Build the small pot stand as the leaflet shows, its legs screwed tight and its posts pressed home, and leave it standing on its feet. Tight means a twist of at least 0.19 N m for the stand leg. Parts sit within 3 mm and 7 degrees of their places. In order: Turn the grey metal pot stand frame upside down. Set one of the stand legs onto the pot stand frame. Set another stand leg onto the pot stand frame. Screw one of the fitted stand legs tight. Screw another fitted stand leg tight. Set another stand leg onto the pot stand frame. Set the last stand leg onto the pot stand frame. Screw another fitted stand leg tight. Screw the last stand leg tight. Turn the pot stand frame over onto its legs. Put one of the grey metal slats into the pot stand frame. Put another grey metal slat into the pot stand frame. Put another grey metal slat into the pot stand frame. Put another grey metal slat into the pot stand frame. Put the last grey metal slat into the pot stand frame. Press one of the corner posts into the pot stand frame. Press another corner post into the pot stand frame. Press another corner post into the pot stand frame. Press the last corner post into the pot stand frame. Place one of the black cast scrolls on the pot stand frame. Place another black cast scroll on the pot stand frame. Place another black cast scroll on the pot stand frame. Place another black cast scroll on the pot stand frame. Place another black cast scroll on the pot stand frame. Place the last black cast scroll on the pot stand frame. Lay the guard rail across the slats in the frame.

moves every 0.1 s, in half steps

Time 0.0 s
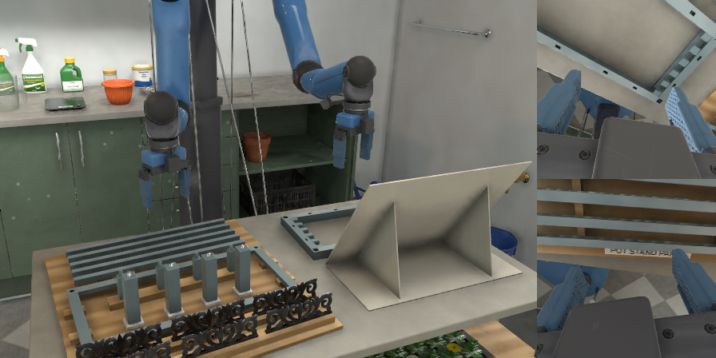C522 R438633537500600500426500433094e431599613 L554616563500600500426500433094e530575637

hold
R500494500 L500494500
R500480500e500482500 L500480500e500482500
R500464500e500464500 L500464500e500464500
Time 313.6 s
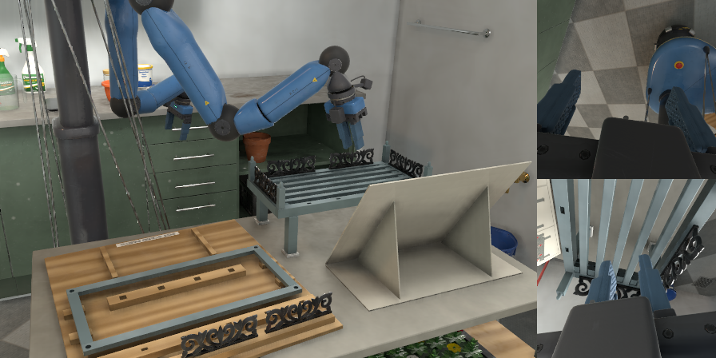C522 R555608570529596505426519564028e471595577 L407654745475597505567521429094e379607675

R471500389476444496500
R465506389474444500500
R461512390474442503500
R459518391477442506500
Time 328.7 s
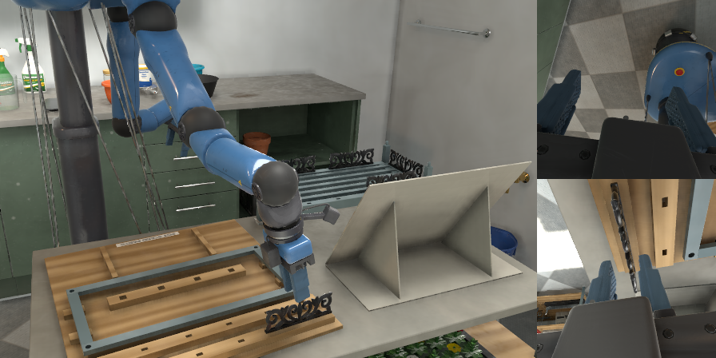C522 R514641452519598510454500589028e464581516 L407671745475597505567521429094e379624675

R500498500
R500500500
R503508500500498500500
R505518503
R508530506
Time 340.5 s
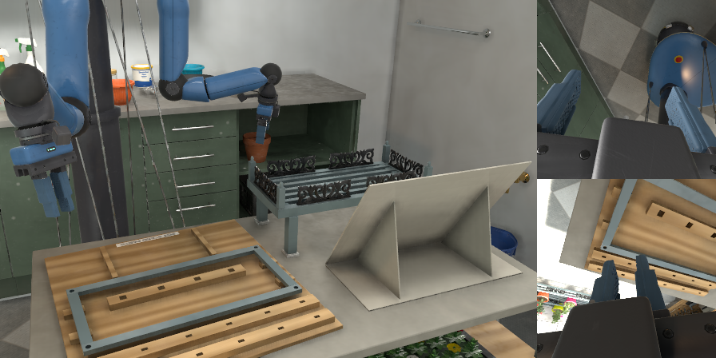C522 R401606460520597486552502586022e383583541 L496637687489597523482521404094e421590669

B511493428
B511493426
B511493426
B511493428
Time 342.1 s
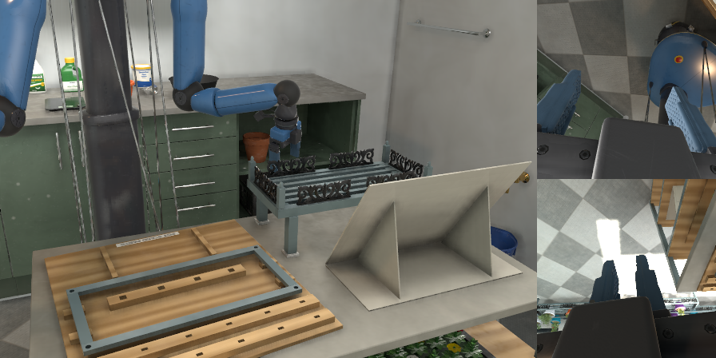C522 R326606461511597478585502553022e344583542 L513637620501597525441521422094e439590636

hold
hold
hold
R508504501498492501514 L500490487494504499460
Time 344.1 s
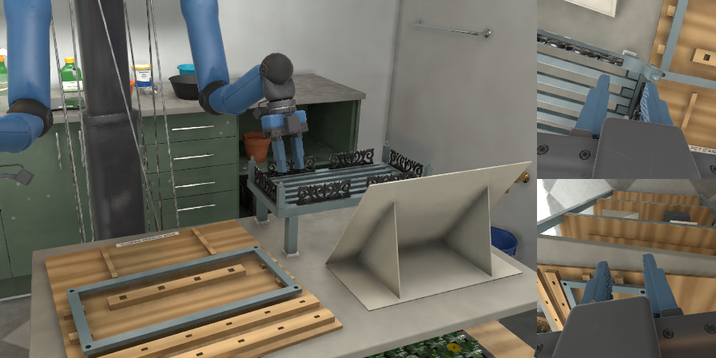C522 R373629456512597481439522576036e358586546 L513611529517595475413503452036e463585608

R559528496493444511500 L494536389497500497500
R556528496493444511500 L492550395
R554526497493442511500 L489564405499502498500
R556526496493442511500 L485580422501502502500
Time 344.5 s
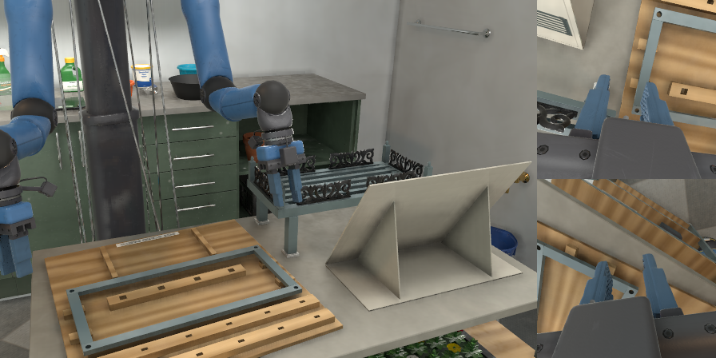C522 R386636455511598481411518541036e362585544 L511623507517595475412504452036e466580594

R556528496495444512500 L483592442501502504500
R554528497495444512500 L482598463501502504500
R556526496493442511500 L485596481501500504500
R556524496493442511500 L486574493501500504500
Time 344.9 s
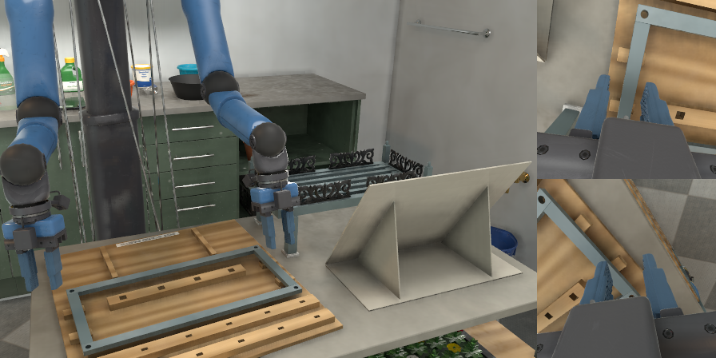C522 R398642454511598482401510498036e366583541 L507644500513596477412501453036e467575586

R556526496493444511500 L489548499501500504500
R556524496493448511500 L494524502
R549522496495452509500
R536516496495464507500
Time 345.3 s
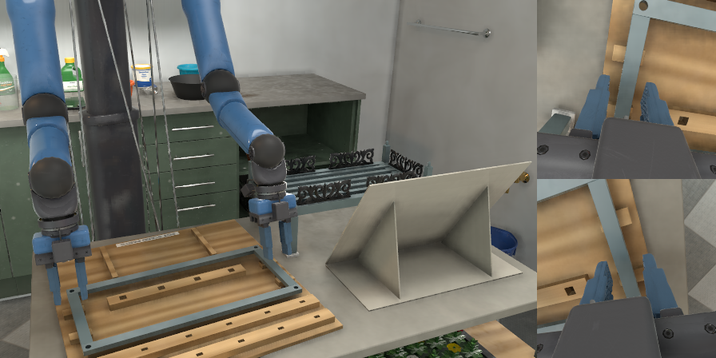C522 R410648453510598482408502460036e372581537 L506649500512597477412500453036e468574584

R522508498498476504500 L500500500
R511502501
R503500500500498500500
hold
hold
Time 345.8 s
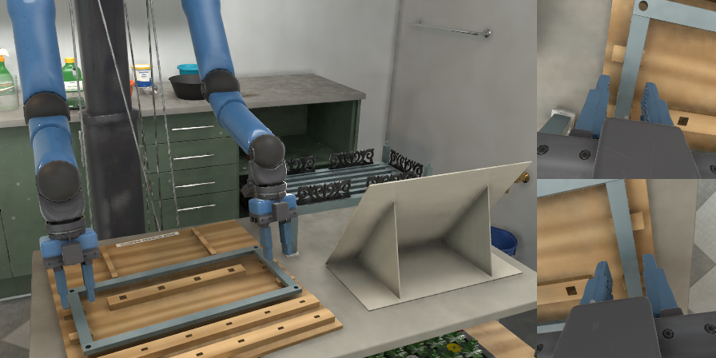C522 R412648453510598482412500453036e373580535 L506649500512597477412500453036e468573584

hold
hold
R498510501 L497510500
R498522501 L494522499
R497532500498500501500 L496534498500502500500
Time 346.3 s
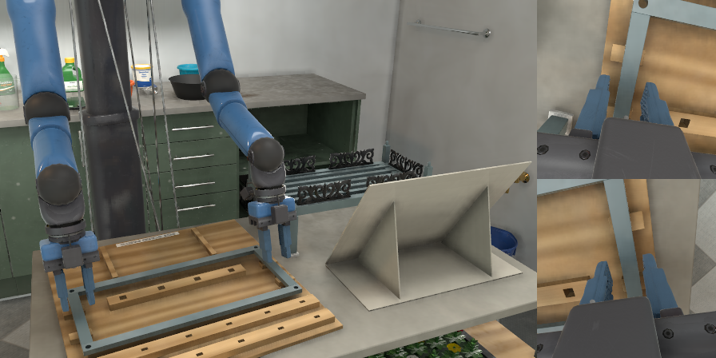C522 R412651453510598482412500453036e373579535 L506651500512597477412500453036e468573584

R497538500497500500464 L497538497500502500464
R498532501 L497532500
R498522501 L498520501
R498510501 L498510501
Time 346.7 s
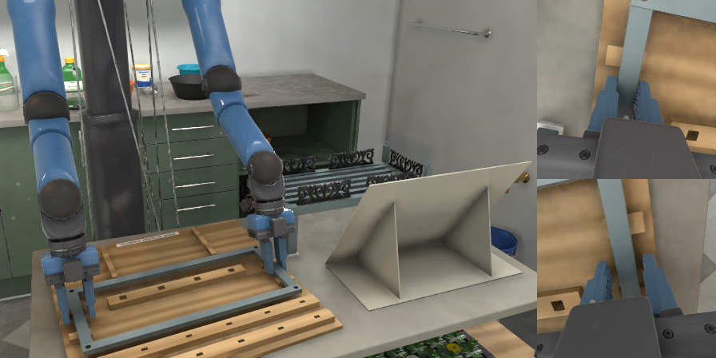C522 R411658453510598481412500453036e374579534 L505658499512597477411500454019e469570580

hold
hold
hold
hold
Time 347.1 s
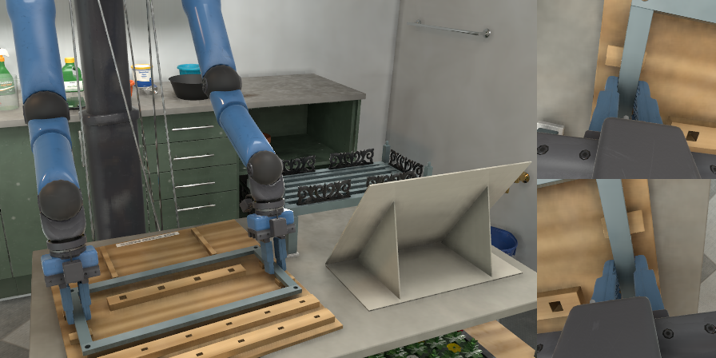C522 R411658453510598480412500453020e374579534 L505658499512597477411500454019e469570580

hold
R502492499 L498496501
R503480500 L501482502
R504456499 L502458499
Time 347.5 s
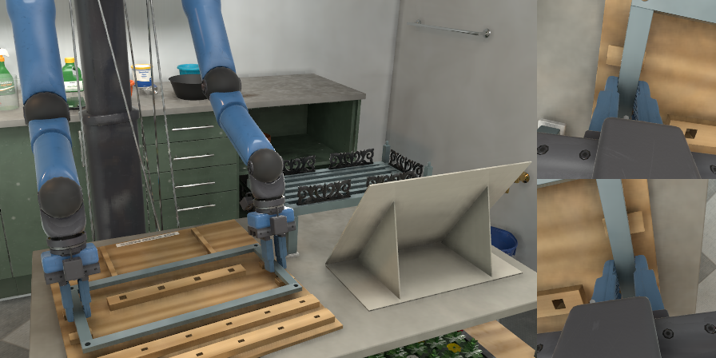C522 R411656453510598481412499453020e374579535 L506656499512597478411500454019e469571581

R501434502 L500434500
R500414503 L497416503
R500404503 L497406503
R500398500 L497400500
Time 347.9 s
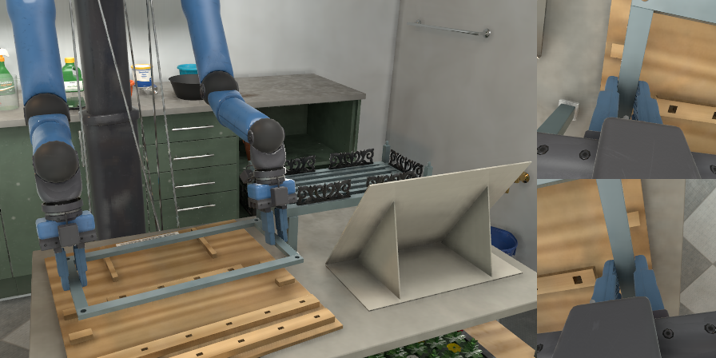C522 R411637453510598480412499453020e373581537 L505637499512597477411500454019e467575586

R502398499 L497400497
R504398499 L499398496
R508398501 L502396496
R512402508 L504400502
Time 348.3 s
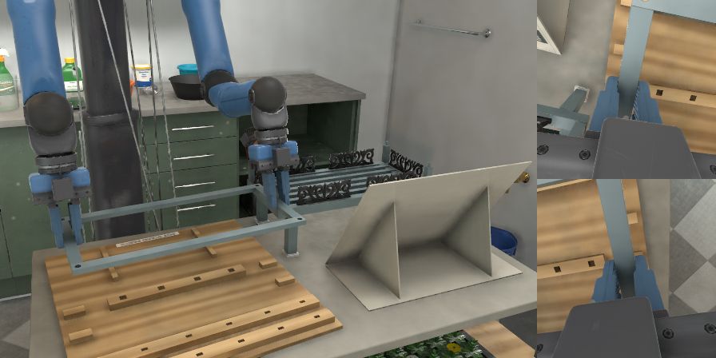C522 R412615453510598480412499453020e374579535 L506615499512597477411500454019e467574585

R515412519 L507412512
R533434537500500500500 L524434529
R553458558502502499500 L545456548500502500500
R569478575 L561480564
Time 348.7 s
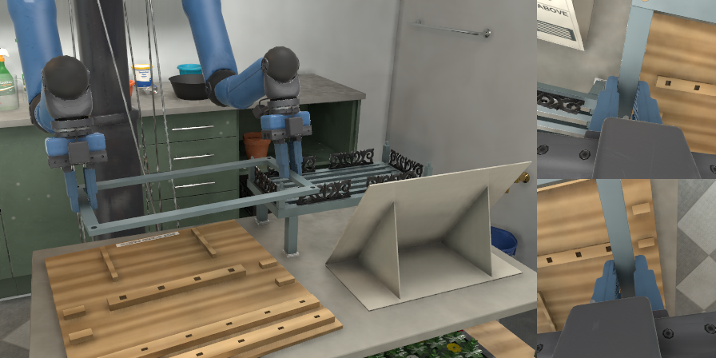C522 R419603462509598480411499454020e377579535 L514603507512597477411500454020e471574586

R580492585500502500500 L571494574500502500500
R585498591 L576498580500502500500
R583498592502502499500 L579498580
R579496590 L578500579500502500500
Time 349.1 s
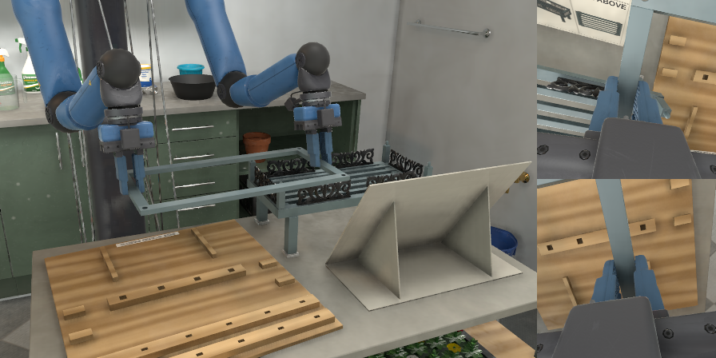C522 R437603481508598480410498456020e382581544 L532603525511597477410500456020e477576594

R581496589 L578500579500502500500
R581498589500502497500 L580498579
R582500590 L583498579502502499500
R584498589 L584498581502502499500
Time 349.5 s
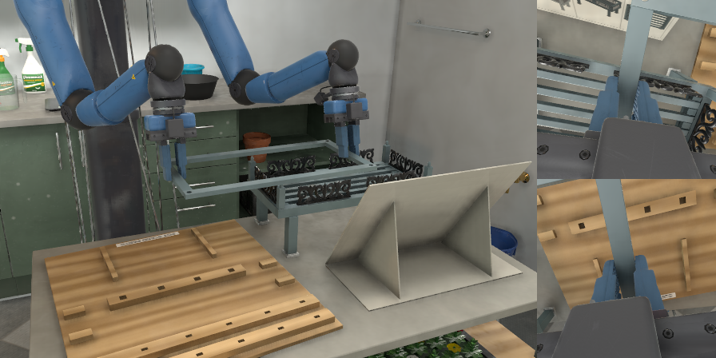C522 R454603500508598480409499458020e388581551 L550603542511597477409500458020e484576601

R582496588500500497500 L583498582
R581496586500500497500 L583496582
R580496585500500497500 L583494582502502499500
R579496583500500497500 L583494582
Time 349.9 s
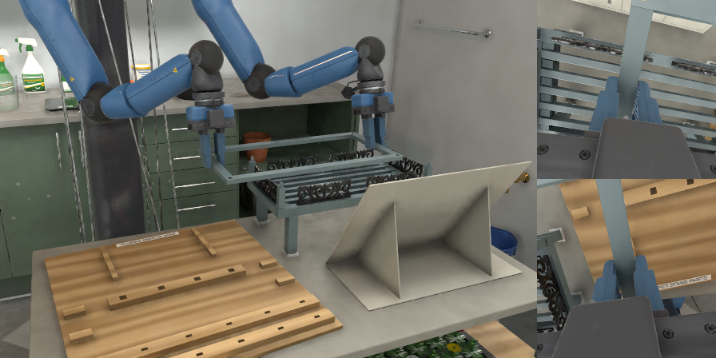C522 R472603519508598480409499459020e398578557 L569603560510597476409500459020e494573607

R580498582500500497500 L582496580502502499500
R577500581500502497500 L579500577
R572504581 L575504573500502500500
R565512573 L566512565500502500500
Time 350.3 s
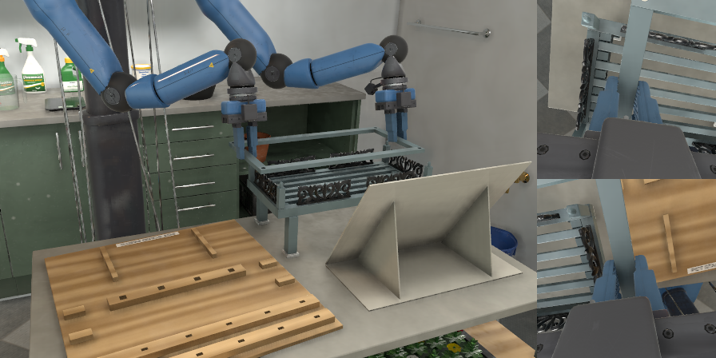C522 R489604537508598480408499460020e409572563 L587604576510597476408500460020e505566613

R555520564500500497500 L557518554
R543526550 L543524543
R532528536 L531526531502500499500
R518522522 L515524519
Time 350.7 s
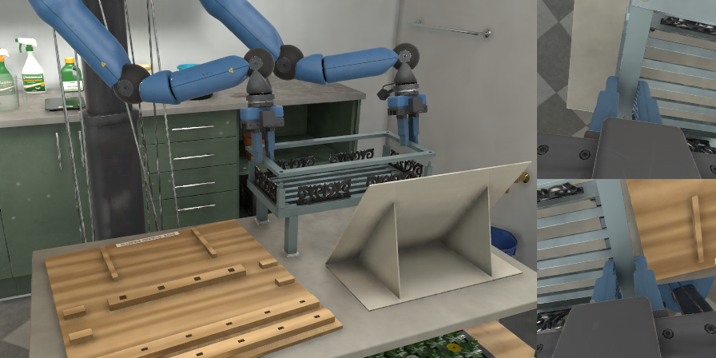C522 R498610546508598480408499461020e415568567 L596610584510597476408500461020e512561617

R505512509 L504516507
R500504503
hold
hold
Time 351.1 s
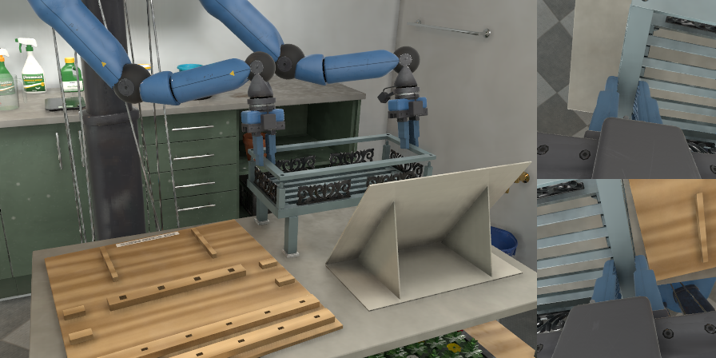C522 R498612547508598480408500461020e415568568 L596612585510597476408500461019e512560617

R500494500500498500500
hold
hold
R498498501 L496500498
